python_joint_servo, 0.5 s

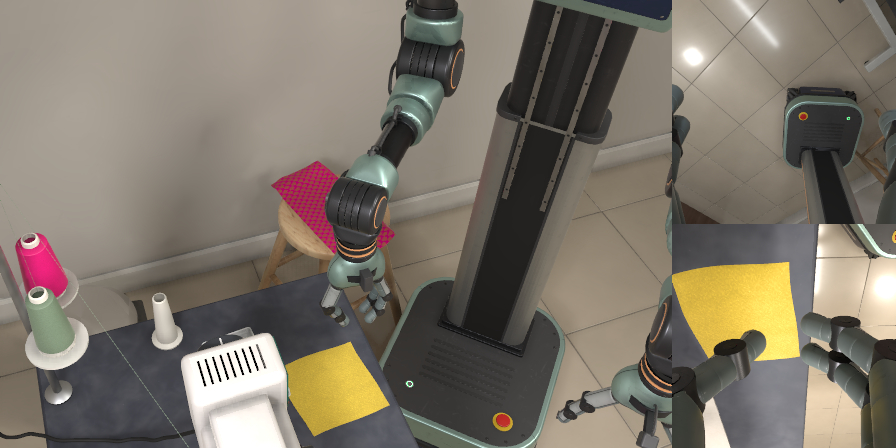R joints 3 -7 85 -2 -86 -136, 447 -176 884, 5 8 -100, -73 68 2, 23, tips 0 -21 145, 12 19 146, -12 19 146. L joints 24 0 77 0 -101 90, 545 238 986, 0 0 -100, 0 -100 0, 126, tips 0 75 145, 12 -74 147, -12 -74 147. Torso joints 922. Camera 1142 54 1891, -63 -25 -74, -41 91 4
right.servo_j([0.058, -0.116, 1.489, -0.036, -1.495, -2.381])
right.gripper.move(0.023)
right.move_thumb(0.000, -0.021, 0.145)
right.move_index(0.012, 0.019, 0.146)
right.move_middle(-0.012, 0.019, 0.146)
left.servo_j([0.416, -0.001, 1.349, -0.002, -1.765, 1.571])
left.gripper.move(0.126)
left.move_thumb(0.000, 0.075, 0.145)
left.move_index(0.012, -0.074, 0.147)
left.move_middle(-0.012, -0.074, 0.147)
torso.move(0.922)

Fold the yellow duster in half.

right.servo_j([0.075, -0.143, 1.436, -0.055, -1.454, -2.421])
right.gripper.move(0.024)
right.move_thumb(0.000, -0.021, 0.146)
right.move_index(0.012, 0.020, 0.146)
right.move_middle(-0.012, 0.020, 0.146)
left.servo_j([0.416, 0.000, 1.349, -0.001, -1.765, 1.571])
